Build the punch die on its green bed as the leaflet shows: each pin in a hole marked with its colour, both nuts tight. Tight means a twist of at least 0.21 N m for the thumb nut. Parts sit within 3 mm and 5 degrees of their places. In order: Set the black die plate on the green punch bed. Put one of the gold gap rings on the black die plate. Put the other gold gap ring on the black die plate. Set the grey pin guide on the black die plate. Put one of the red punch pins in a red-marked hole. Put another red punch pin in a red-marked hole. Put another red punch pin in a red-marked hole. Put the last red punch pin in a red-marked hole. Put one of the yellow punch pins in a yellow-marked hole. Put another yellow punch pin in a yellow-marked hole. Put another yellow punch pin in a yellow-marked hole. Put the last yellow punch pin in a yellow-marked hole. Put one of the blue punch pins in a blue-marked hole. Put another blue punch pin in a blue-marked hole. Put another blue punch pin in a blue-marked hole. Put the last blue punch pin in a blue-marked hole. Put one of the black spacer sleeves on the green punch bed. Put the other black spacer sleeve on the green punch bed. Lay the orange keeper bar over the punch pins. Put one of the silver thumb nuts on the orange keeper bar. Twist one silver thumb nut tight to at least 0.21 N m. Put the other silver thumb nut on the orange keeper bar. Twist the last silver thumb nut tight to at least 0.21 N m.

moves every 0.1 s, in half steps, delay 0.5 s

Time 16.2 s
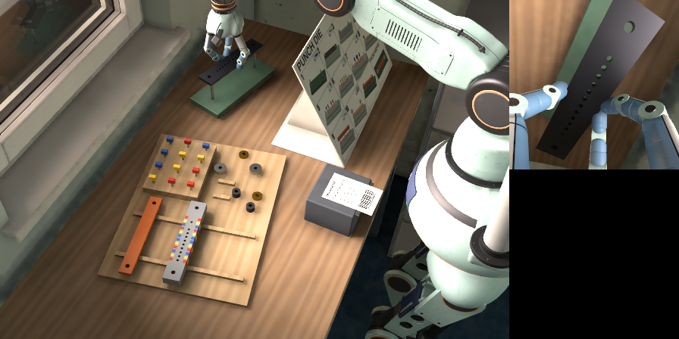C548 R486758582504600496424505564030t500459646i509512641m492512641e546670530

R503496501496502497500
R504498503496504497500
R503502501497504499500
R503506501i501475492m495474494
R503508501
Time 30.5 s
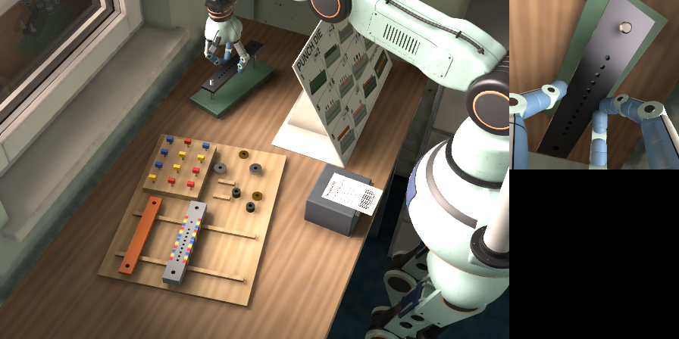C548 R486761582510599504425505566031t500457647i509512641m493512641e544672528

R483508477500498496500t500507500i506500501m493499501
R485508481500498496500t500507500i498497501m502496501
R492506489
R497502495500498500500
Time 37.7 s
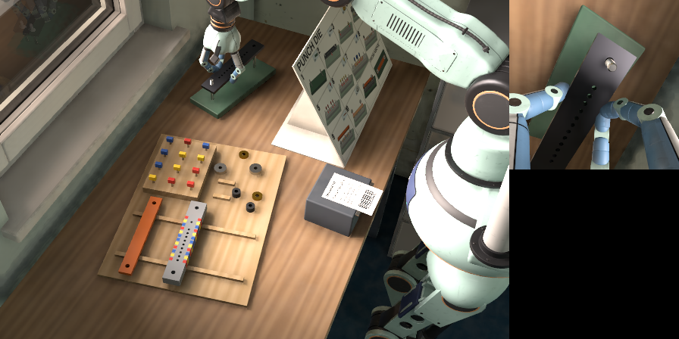C548 R481764575494600502422494563028t500461646i504513640m497513640e545661526

R500486500494500501500
R502486499497500504500
R502484499
hold
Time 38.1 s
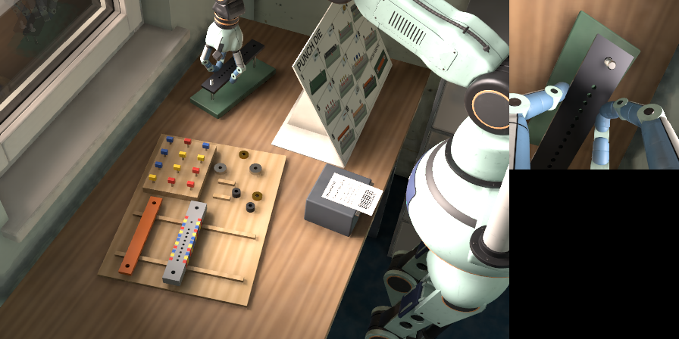C548 R481763575489599497423493563028t500461646i504513640m497513640e547660528

R502486499500502500500
hold
hold
R501490497504500495500
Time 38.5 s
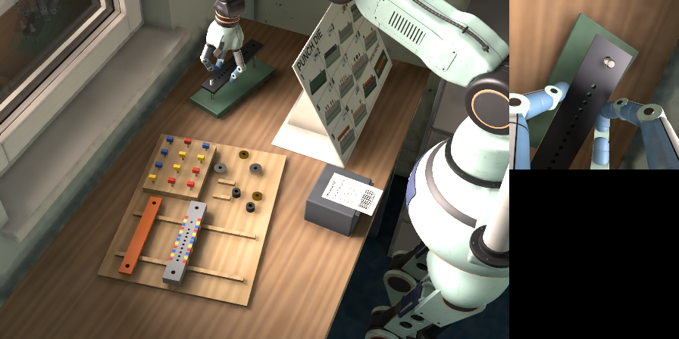C548 R481763575488599494422494563028t500461647i504513640m497513640e548661529

R501494497509500491500
R501496497510500490500
R501498497510500490500
R501498497507500492500
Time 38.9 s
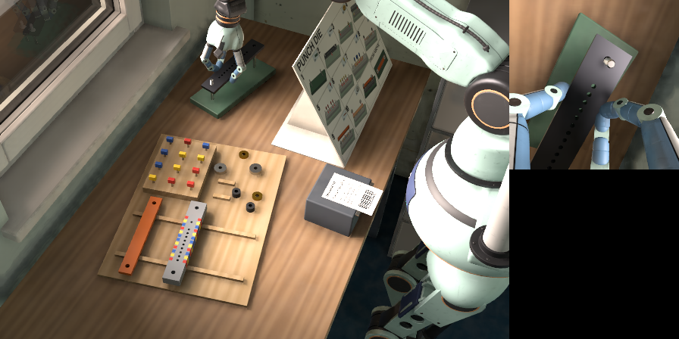C548 R481763575487599494423494563028t500461647i504513640m497513640e548661529

hold
hold
Rt500529490i485487488m516486486
Rt500510498i495494497m505494496
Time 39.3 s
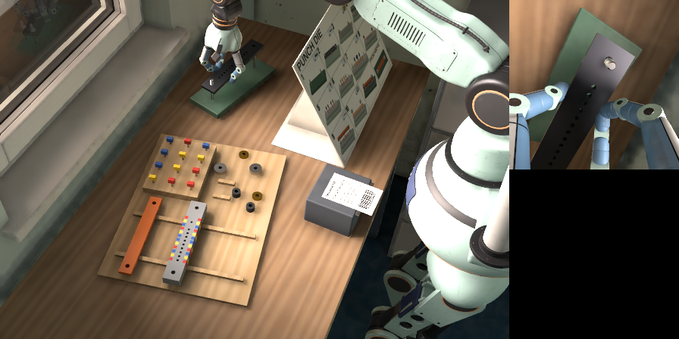C548 R481763576492600501422493562028t500461647i504513640m497513640e546661527

R501496497500500500500t500499500i501500500m499500500
Rt500497500i503501500m497501500
Rt500495500i505501500m496501500
R502500499t500484500i527512505m473512504
Rt500483499i532514505m466512504
Rt500493500i532508505m468508504
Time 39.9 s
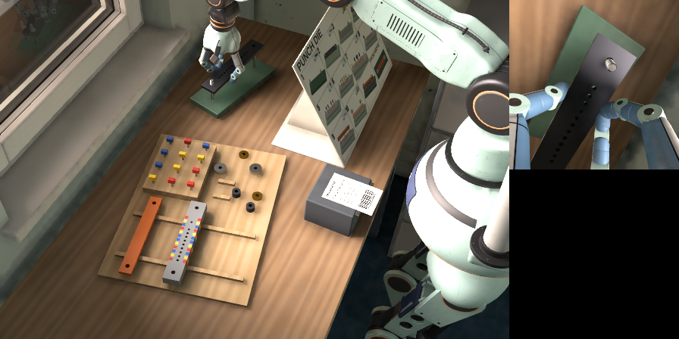C548 R481763575495600503422494562029t500461647i504514640m497514641e545661526

Rt500504500i517501502m484501502
Rt500510500i506497501
Ri501498500
Ri500499500
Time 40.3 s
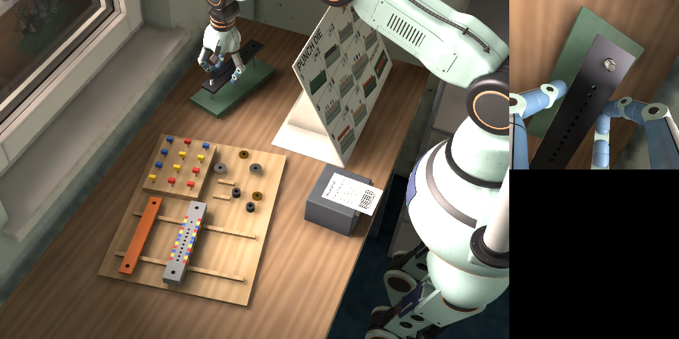C548 R481763575495600503422494562043t500453647i511518641m489517642e545661526

hold
hold
hold
R498498496502500495500
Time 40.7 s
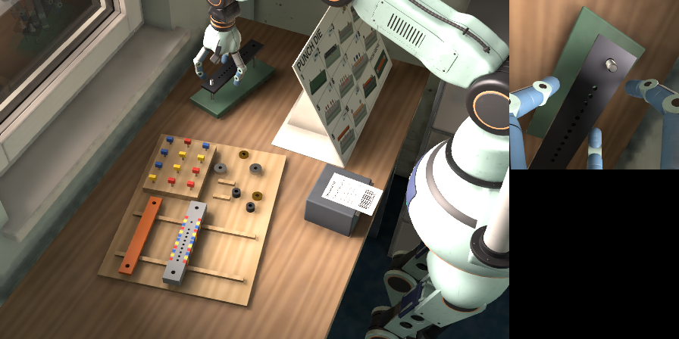C548 R481763575495600503422494562081t500449647i541525646m459524647e545661526

R495498491506500490500
R494500489507502487500
R493498492507502487500
R495498491507500487500
R495498491507500487500
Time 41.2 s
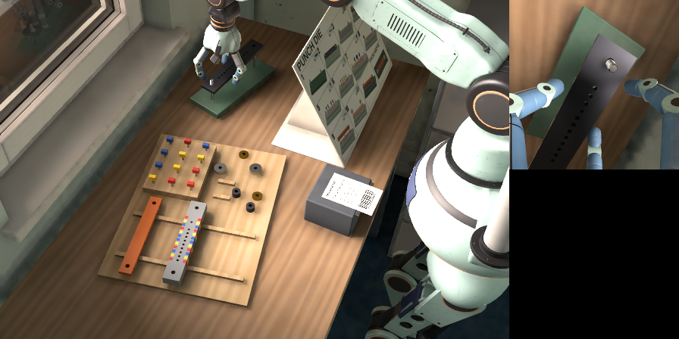C548 R481763575495600503422494562078t500453646i541524646m460524647e545661526

hold
hold
R500500500
hold
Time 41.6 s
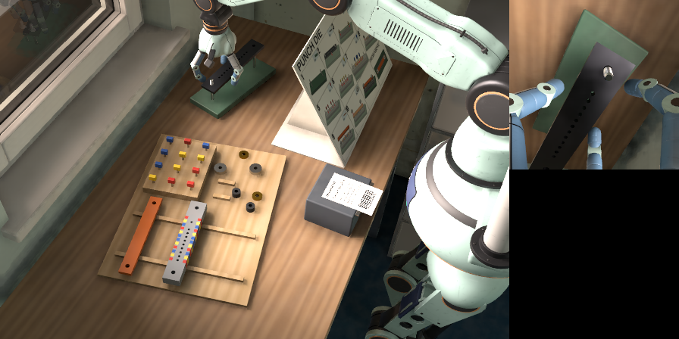C548 R480763573504600508422498563078t500453646i541524646m460524647e543664523

hold
hold
Rt500512500i490494500m510494500
R500500500
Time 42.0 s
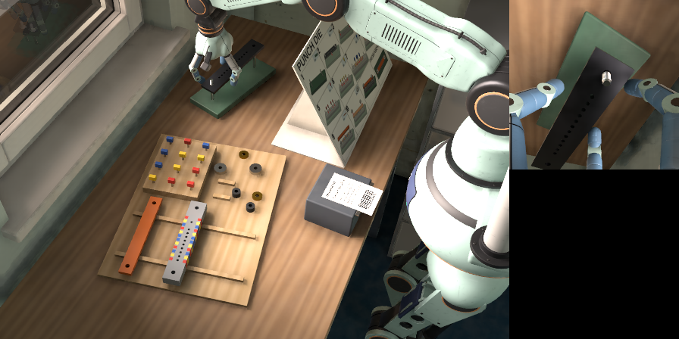C548 R480763573509599510422500563078t500453646i541524646m460524647e541666522

Rt500511500i490494500m510494500
Rt500508498i490494497m511493497
Rt500520493i476485490m524485489
Rt500532486i465478480m535477479
Rt500530487i473480484m527479484
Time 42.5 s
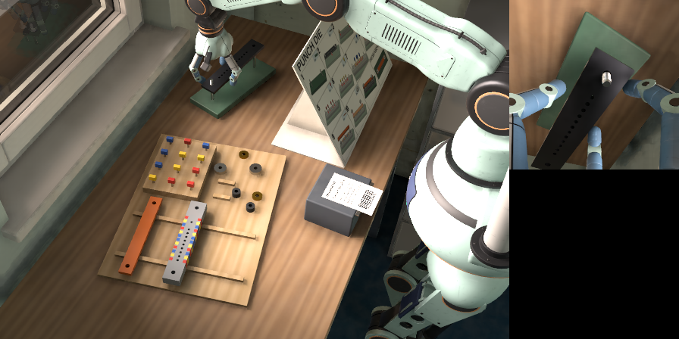C548 R480763572508599510422500563068t500459647i537521647m464522647e541666522

Rt500525491i489483493m507483495
Rt500519493i509487502m488487503
Rt500513496i520491505m480491505
Rt500508498i520494505m481494505
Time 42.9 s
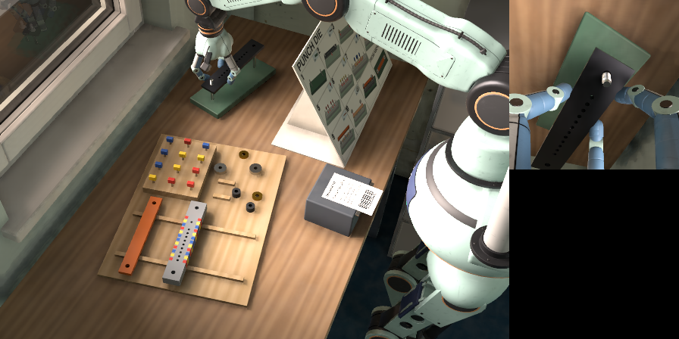C548 R480763572509599510422500563046t500464646i523518644m478518644e541666522

Rt500506498i516497503m485496502
Rt500508498i509495501m492494501
Rt500516496i498489498m502489498
Rt500523492i487483493m513483493
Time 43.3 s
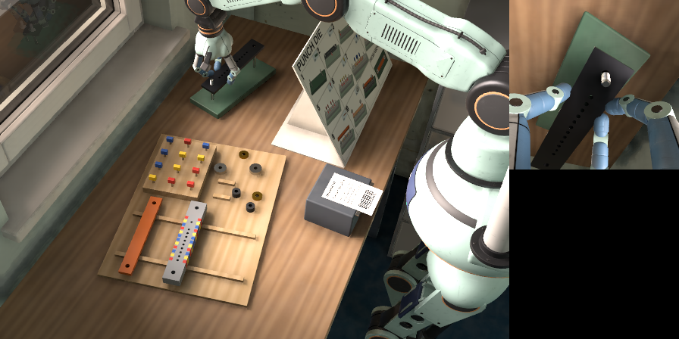C548 R480763573508599510422500563037t500463646i513517642m487517642e541666522

Rt500530488i479479488m521479488
Rt500529488i482480489m517480489
Rt500523491i488482492m509482493
R502498499499500503500t500521493i495484495m499484497
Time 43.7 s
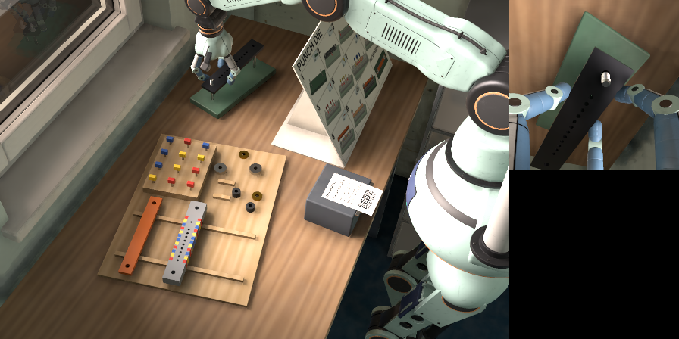C548 R480763573508599511422500563053t500462646i528518645m473518646e541666522

R502496499498500505500t500518494i499485497m496486499
R503494501498500508500i500486497m494486499
R503492501498500508500t500517496i490491495m508491496
R503492501496500505500i488491494m510491495
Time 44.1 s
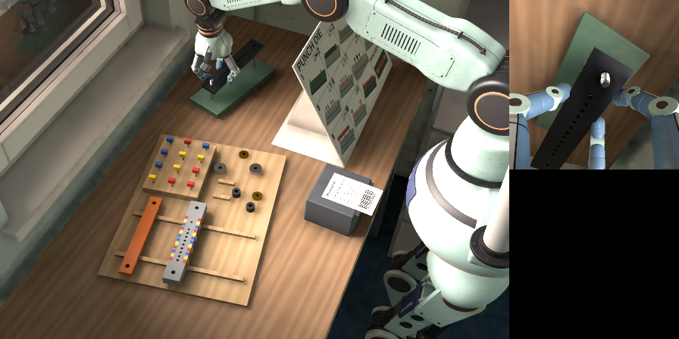C548 R480763573508599510422500563044t500463646i522516644m481516643e541666522

R500490500492500502500t500519495i487490494m510490495
R500492500t500517495i492490496m506490496
R500492500499500503500t500515496i496492498m503492498
Rt500512497i500494499m499494499
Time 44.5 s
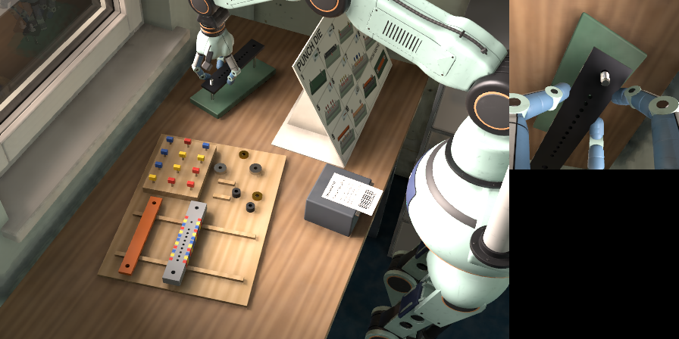C548 R480763573504599509422497563046t500462646i524516645m479516644e542664522

Rt500510498i502495500m497495500
Rt500508498i504496500m495496500
Rt500507498i504497500m496497500
hold
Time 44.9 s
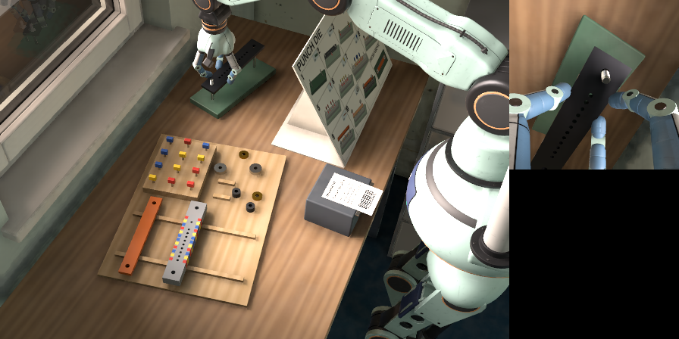C548 R480762573503600506422498563042t500462646i519517644m482517643e543664523

Rt500510498i498496499m502495499
Ri496496498m505495498
Rt500503499i499499499m502498499
Rt500499500i501501500m498501500
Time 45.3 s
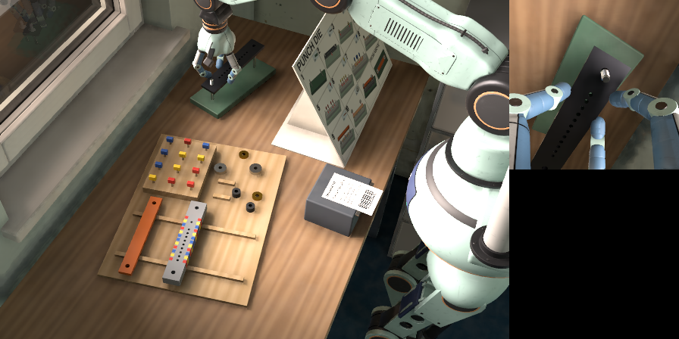C548 R480762573502600506422498563045t500462647i521517644m480517644e543663523

Rt500496500i504502501m496502500
Rt500495500i506503501m494503500
Rt500490500i515507502m484506502
Rt500494500i514505502m485504502
Rt500499500i511504502
Ri506501501
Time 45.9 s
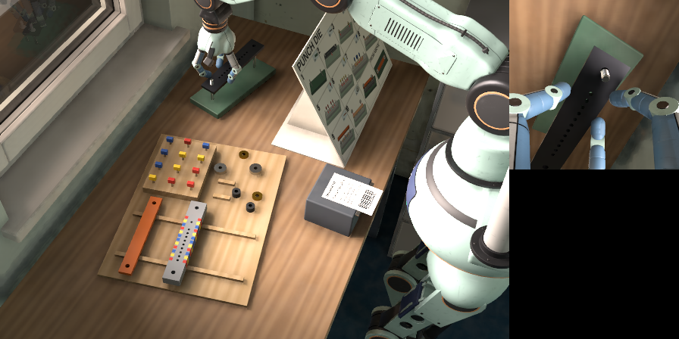C548 R480761573502600506422497563046t500461647i521516644m479518644e543662523

Rm497500501
R500496500500502500500
R500484500500504500500i501500500
R500472500501510502500
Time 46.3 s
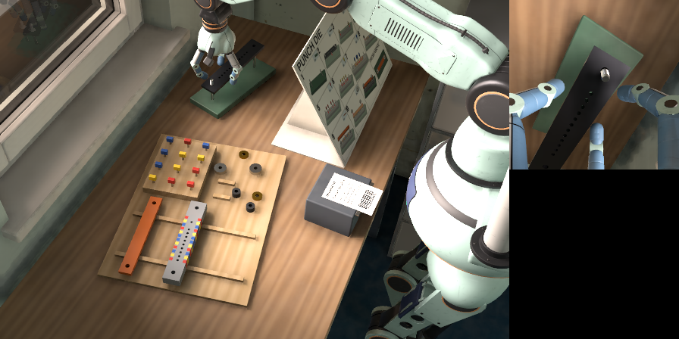C548 R480761573502600506422498563070t500452647i533522646m466523646e543662523

R498474496503532501500
R497482490503556501500
R494492485505574502500
R493498483505584502500
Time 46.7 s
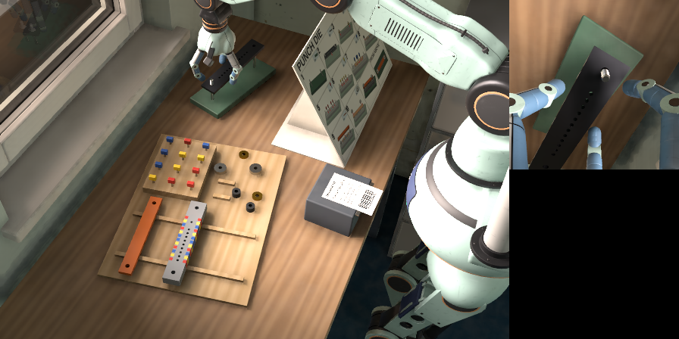C548 R480761573502600506422498563075t500454647i539523647m461523647e543662523

R493502483506588503500
R493504483509588504500
R494506485509586504500
R495508487507584505500
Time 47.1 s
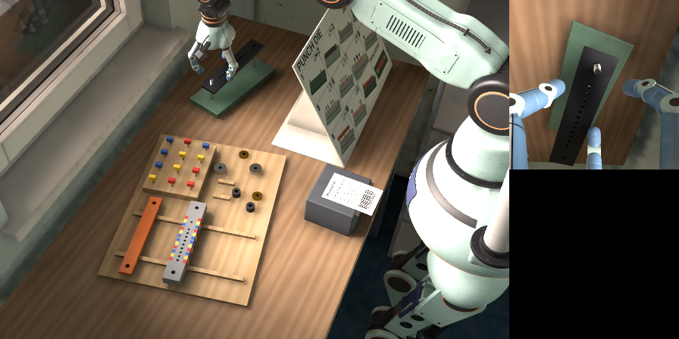C548 R480756572502600507439496580076t500454647i539523647m460523647e543659522

R493510488507578505500
R495514491506566503500
R497520495505544502500
R499522498503524501500
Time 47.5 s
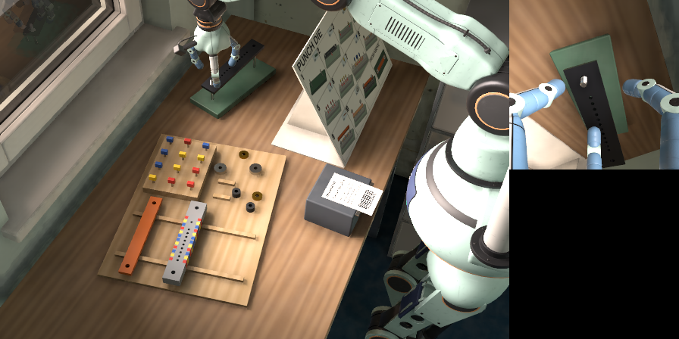C548 R478756568505599509499491600076t500454647i539523647m460523647e542659519

R500514500
R500504500501502502500
R500500500
hold
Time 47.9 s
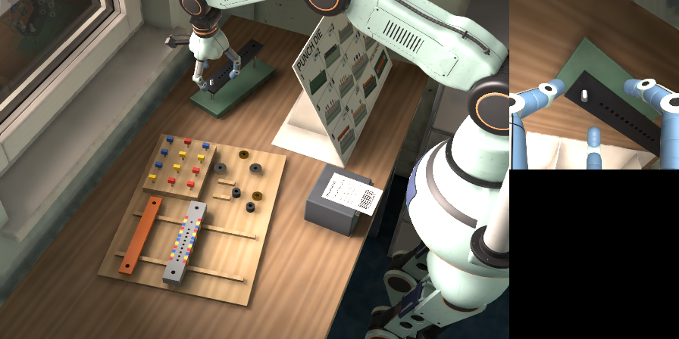C548 R477758566507599511549487586076t500454647i539523647m460523647e540661518

hold
R501506502
R501512502
R501512502
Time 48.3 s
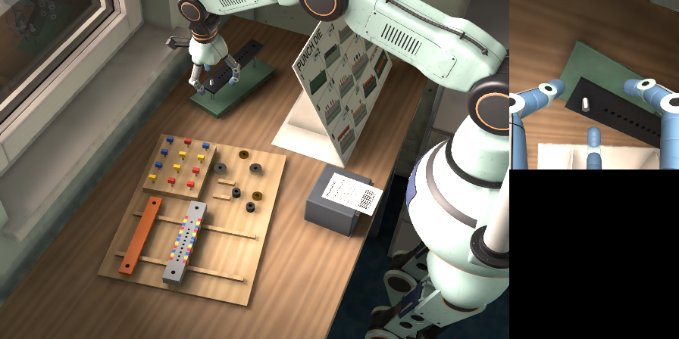C548 R477762565508599511563486577076t500454647i539523647m460523647e539663518

R501510502
hold
hold
hold
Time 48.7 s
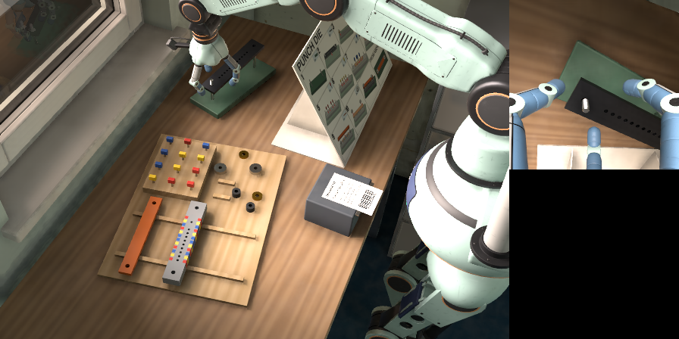C548 R477762565508599511563486577076t500454647i539523647m460523647e539663518

Rt500505500i496497500m504498500
hold
Rt500505500i496498500m505497500
Rt500505500i495498500m505497500
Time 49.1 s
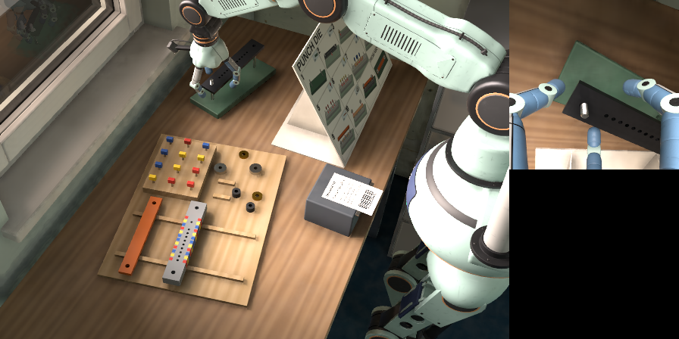C548 R477764566508599511563486577076t500454647i539523647m460523647e539664518

Rt500506500i495498500m505497500
Rt500506500i496497500m505497500
Rt500506500i496497500m505497500
Rt500501500i496497500m505497500
R500500500i495498500m505497500
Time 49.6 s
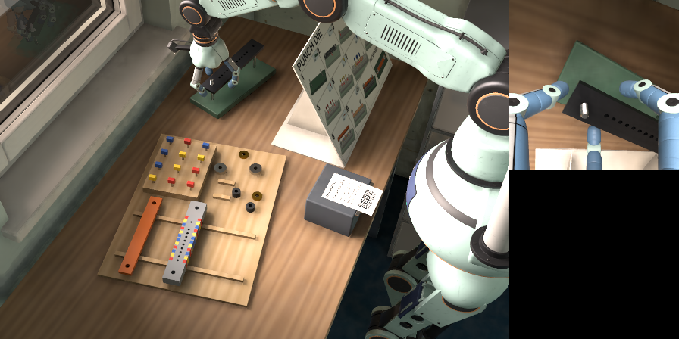C548 R477764566508599511562486577066t500459647i536520647m464521647e539664518

Ri495498500m501500499
Ri495498500
Rt500508498i493496498m510495497
Rt500521492i477487489m527485488
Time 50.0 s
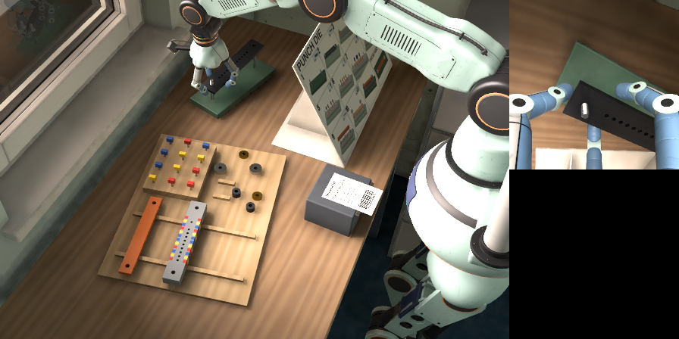C548 R477764566508599511562486577055t500465647i531517647m469518647e539664518

Rt500532485i465480477m539477476
Rt500535483i461478472m542477472
Rt500533484i461481473m541480473
Rt500530485i461486475m541486474
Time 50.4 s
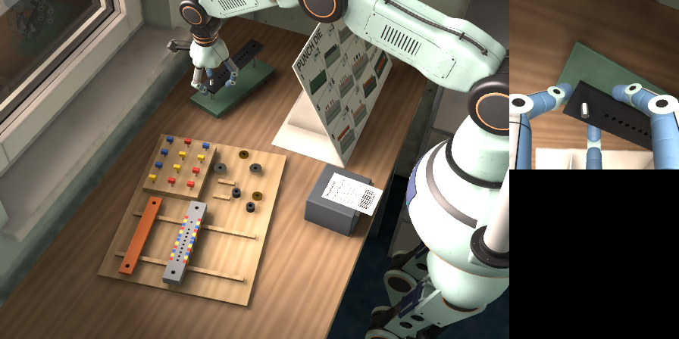C548 R477764566508599511563486577052t500464647i527516647m469517647e539664518

Ri461488476m542487475
Rm542487474
hold
hold
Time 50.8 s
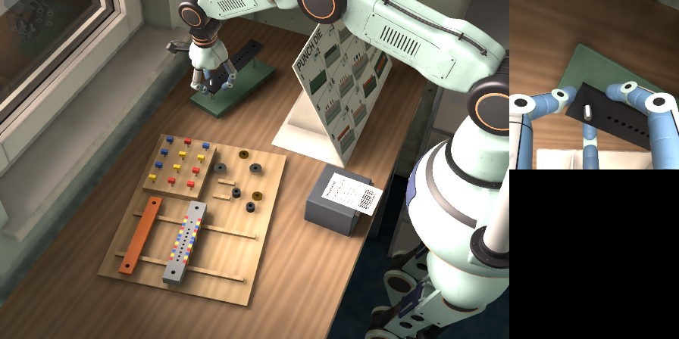C548 R477765565508599511562486577042t500470645i525509645m472509645e539665518

R502496504499500498500t500528487i460488475m543487474
R501496502
R500496500499500498500t500527487m544487473
R500494500497500499500
R500492500t500525488i459488474m544487473
R501490502497500499500
R501488502496500500500
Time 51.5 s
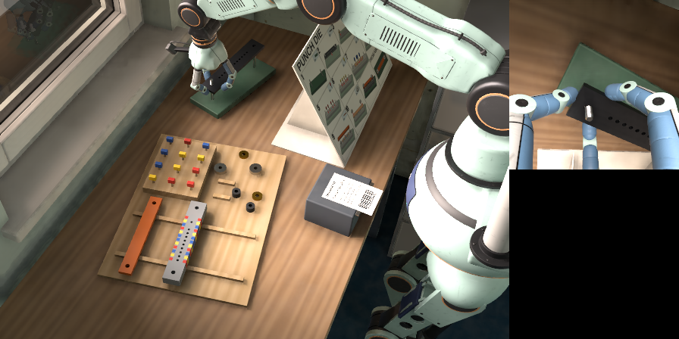C548 R477765565508599511562486577040t500471645i525508644m472509645e539665518

R501488502
R501486502496500502500t500523489i458488473m544486472
hold
Rt500519491i457488471m546486469
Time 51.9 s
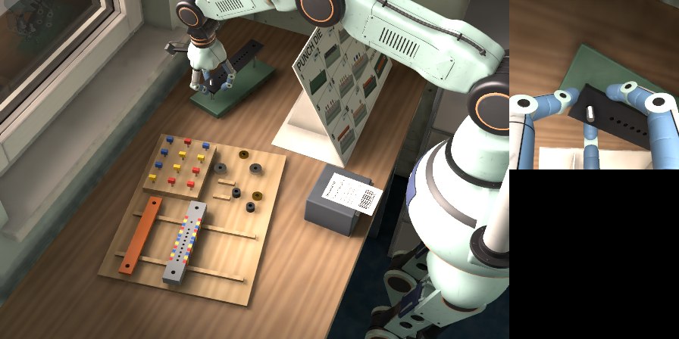C548 R476765564509599510562487577040t500473645i525509645m473511646e538667518

Rt500518492i456488471m545487471
hold
Rt500517492i457490472m545488471
hold
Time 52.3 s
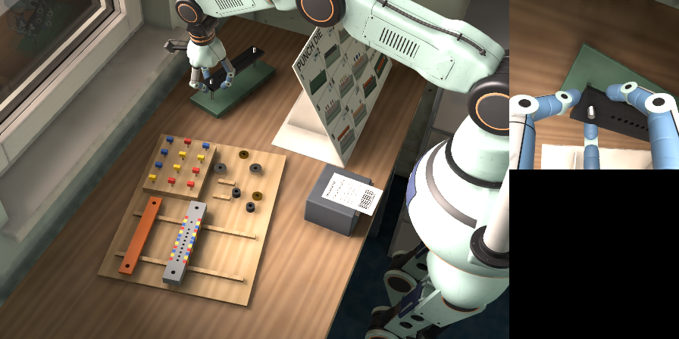C548 R476763564509599507563489577038t500476643i525509645m473511646e538667518

hold
R503498505500500500500t500513495i460493477m542491476
R503502505497500504500t500511496i462494479m541492478
R506506506496502505500t500509497i463496480m540494479
R505510504493500504500t500507497i464496481m539495480
R503516505493500504500t500506498i464498483m538496482
R503520505496500505500i465498483m537496482
